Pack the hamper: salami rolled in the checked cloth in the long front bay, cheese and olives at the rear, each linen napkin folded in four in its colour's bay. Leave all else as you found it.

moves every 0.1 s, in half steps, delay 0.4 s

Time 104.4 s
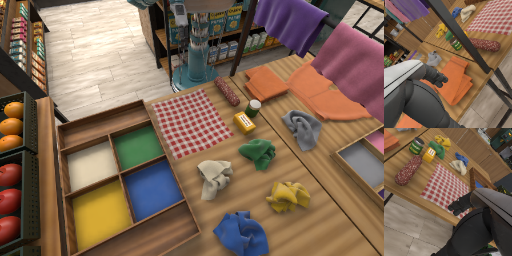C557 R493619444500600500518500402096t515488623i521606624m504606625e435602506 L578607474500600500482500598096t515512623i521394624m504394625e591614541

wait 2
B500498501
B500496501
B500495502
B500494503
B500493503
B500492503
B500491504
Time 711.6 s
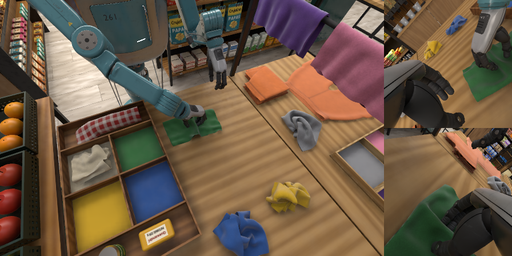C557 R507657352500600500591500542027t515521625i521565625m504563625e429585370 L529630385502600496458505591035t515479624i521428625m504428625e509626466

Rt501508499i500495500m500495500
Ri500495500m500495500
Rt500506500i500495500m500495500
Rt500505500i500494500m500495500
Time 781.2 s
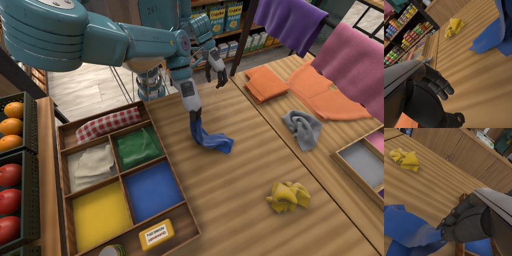C557 R507620333514599503523500403000t514541626i522549625m504547626e450538311 L529635391506600494429509570035t515479624i521428625m504428625e493620475

R505500502 L504498503 B499500498
R508500503500498500500 L506500503500498500500 B499500496
R511498503 L507500505 B498499495
R516500505500496500500 L508500507500496500500 B498499493
R519500506 L511500508500496500500 B498499492
R520500508500496500500 L513500511500496500500 B497500490
R524500508500494500500 L515500512500496500500 B496500489
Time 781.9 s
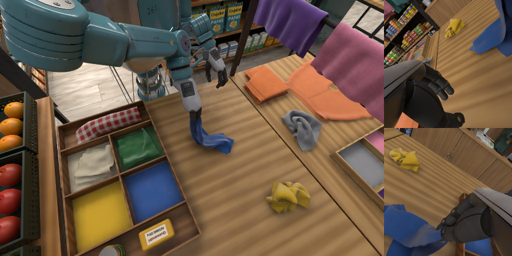C557 R507620333514599503522500403000t514541626i522549625m504547626e449538312 L529635391506600494429509570035t515479624i521428625m504428625e494620475

R527498508500494500500 L516500514500494500500 B496499488
R530498509500494500500 L519500515500494500500 B496499487
R532500510500494500500 L519500515500494500500 B496499485
R534500514500494500500e529498512 L520500517500494500500 B495499484
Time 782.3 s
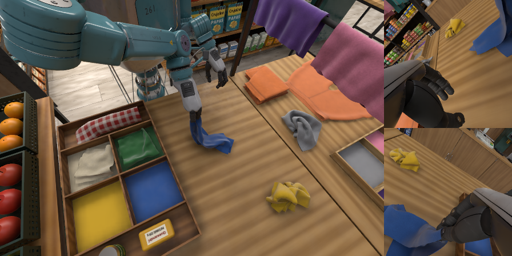C557 R507620333513599503522500403000t514541626i522549625m504547626e447539313 L529635391506600494429509570035t515479624i521428625m504428625e494620475

R536500513499492498500e529496512 L523500518500494500500 B495499483
R539500514499492498500e532498515 L524500519500492500500 B495498482
R543500514500492500500 L526500520500492500500 B494498481
R543500514500492500500 L526500520500492500500 B494499480
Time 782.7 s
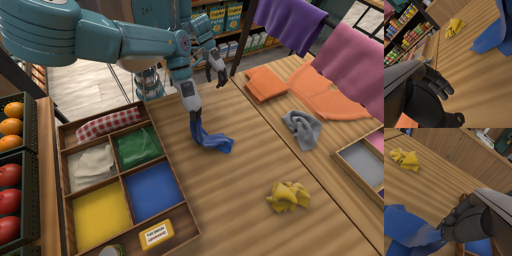C557 R507620333513599503522500403000t514541626i522549625m504547626e446539315 L529635391506600494429509570035t515479624i521428625m504428625e494620475

R542500516500490500500 L528500524502492499500 B494499479
R547500516500490500500 L530500523502490499500 B493499479
R549500515502490499500 L530500523500490500500 B493498478
R549498517500492500500e536500517 L528500524500490500500 B493498477
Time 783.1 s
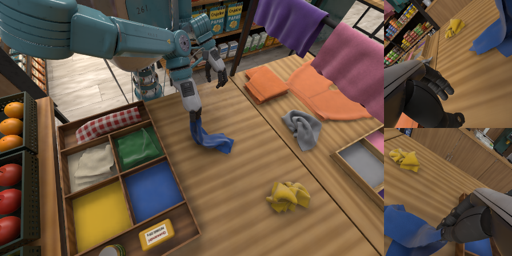C557 R507620333514599503522499403000t514541626i522549625m504547626e443538318 L529635391506600494430509570035t515479624i521428625m504428625e495620475

R549498517499490498500e540498520 L531500525500490500500 B493498477
R552500518499490498500 L534500525500490500500 B493499477
R552500518500490500500 L534500525500490500500 B493499477
R552500518500490500500 L531500525500490500500 B493498476
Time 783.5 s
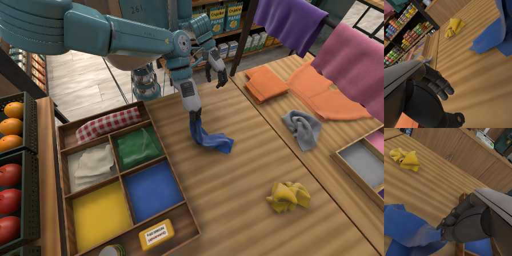C557 R507620333513599503522500403000t515541626i522549625m504547626e438540324 L529635391506600494429509570035t515479624i521428625m504428625e495620475

R549500517500490500500 L531500525500490500500 B493498476
R549500517500490500500 L531500525499490498500 B493498476
R552498518499490498500e536502522 L532500526499492498500 B493499477
R552500518499490498500e537500524 L531500525500492500500 B493499477
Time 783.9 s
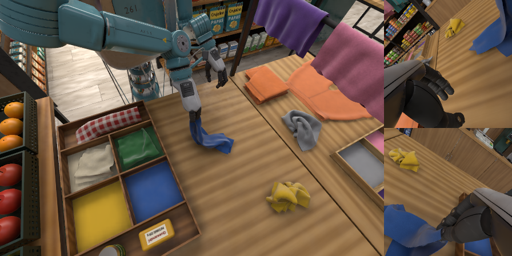C557 R507620333513599503522500402000t515541626i522549625m504547626e434541330 L529635391506600494429508570035t515479624i521428625m504428625e496621475

R550500519500490500500 L533500524500490500500 B493498477
R548500518502490499500 L530500523500490500500 B493498477
R549498515502490499500 L528500524500490500500 B493498478
R549500515500490500500 L530500523500490500500 B493499478
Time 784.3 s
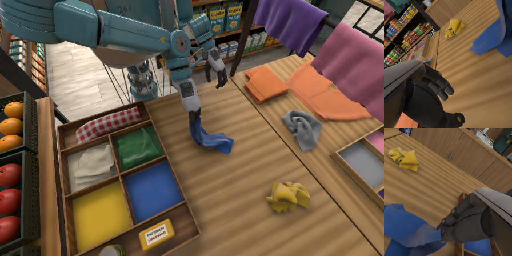C557 R507620333514599502522499402000t515541626i522549625m504547626e431542336 L529635391506600493430509571035t515479624i521428625m504428625e497620476

R547500516499492498500 L530500523502492499500 B493499479
R544500515499492498500 L527500522502492499500e515498515 B494499480
R541500515500492500500 L525500521500492500500 B495498481
R539500514500492500500 L525500518500492500500 B495498482
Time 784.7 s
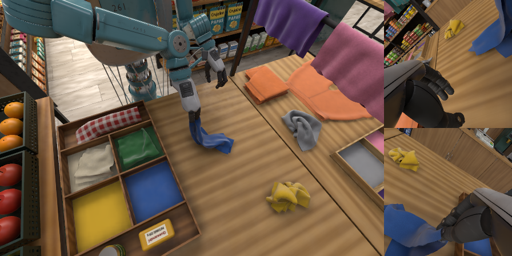C557 R507620333513599503522500402000t515541626i522549625m504547626e428544342 L529635391506600493430509570035t515479624i521428625m504428625e497620476

R538500512499492498500 L524500517500492500500 B494499482
R535500511499492498500e526500520 L523500518500494500500 B495499483
R533500512500494500500e529504521 L520500517500494500500 B495499485
R531500508500494500500e525508518 L518500513500494500500 B496499486
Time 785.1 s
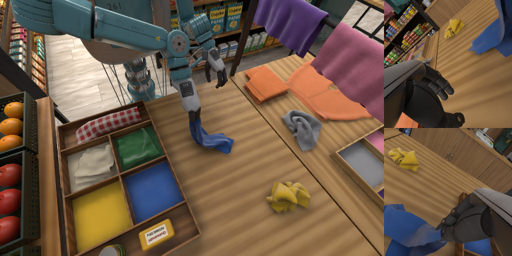C557 R506620333514599503522500402000t515541626i522549625m504547626e426546348 L529635391506600494430509571035t515479624i521428625m504428625e499619476

R527500508500494500500 L516500514500494500500 B496499487
R525500509 L515500512500496500500 B496499489
R523500509500496500500 L514500510500496500500 B497499490
R520498508 L512500510500496500500 B498500491
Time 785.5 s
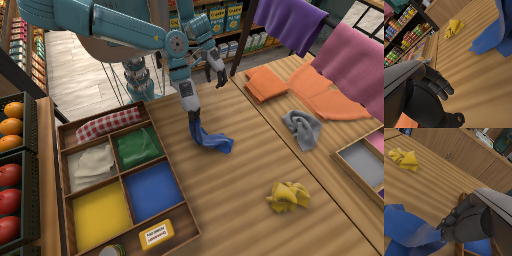C557 R506620333514599503522500402000t515541626i522549625m504547626e425548354 L529635390506600494430509571035t515479624i521428625m504428625e500619477

R515500503499496498500 L510500506 B498500493
R513500504 L509500504500498500500 B498499494
R508500503498498501500 L505500506 B498499495
R505500502 L502500504
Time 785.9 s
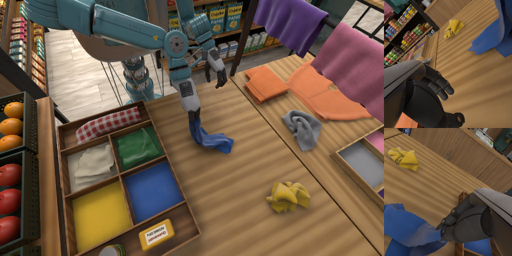C557 R506620333514599503522500402000t515541626i522549625m504547626e424549358 L528635391506600494430509571035t515479624i521428625m504428625e500619477

L503500501500498500500 B500500499
R503500501
hold
hold
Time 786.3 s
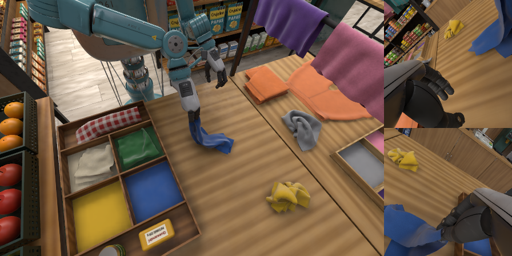C557 R506620333514599502522499402000t515541626i522549625m504547626e424550360 L528635390506600494430509571035t515479624i521428625m504428625e500619477

hold
hold
hold
hold
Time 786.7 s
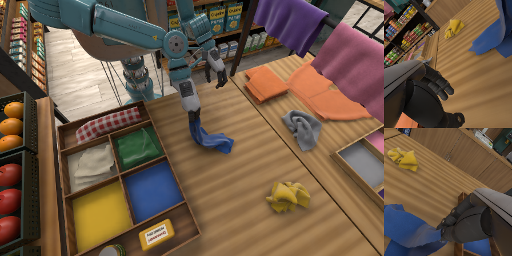C557 R506620333514599502522499402000t515541626i522549625m504547626e424550360 L529635390506600494430509571035t515479624i521428625m504428625e500619477

R500498500 L500498500
Re499502494 Le503512494
R500498500e496506488 L500498500e507524487
Re496510484 Le510532484
Re496510484 Le510532481
R500500500e497510486 L500500500e510530484
Re499508489 Le509524486
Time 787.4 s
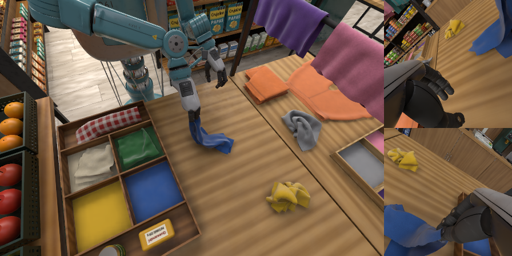C557 R506620333514599502521499402000t515541626i522549625m504547626e424551359 L528635390506600494430509571035t515479624i521428625m504428625e500621476

R500500500 L500502500
L500500500
hold
hold
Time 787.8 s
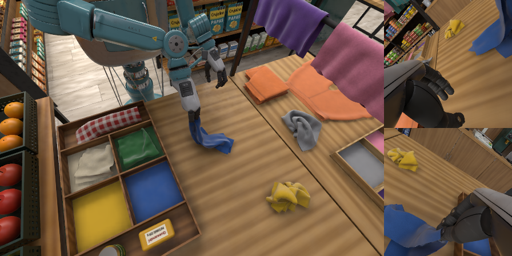C557 R506620333514599502522499402000t515541626i522549625m504547626e423553356 L529635390506600494430509571035t515479624i521428625m504428625e502627472

hold
hold
R496506500501498502500 L501500493500506500500t500499500
R490512498499494503500e488514490 L501500481499512498500t500494499i500504499m500502499
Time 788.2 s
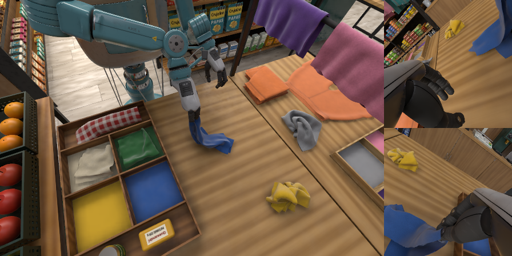C557 R506619333514599502521499402000t515541626i522549625m504547626e423553356 L529634390506600494430509571035t515479624i521428625m504428625e503628472

R486518494499492503500e480524483 L503500471497518499500t500498500i500501500m500501500
R480522492499490503500e476532481 L502502465497522499500t500493499i500505499m500503499
R478522493500488504500e473530483 L503502462496524497500t500502501i500498501m500499501
R478522493500490504500e475530486 L505500461496526497500i500498501
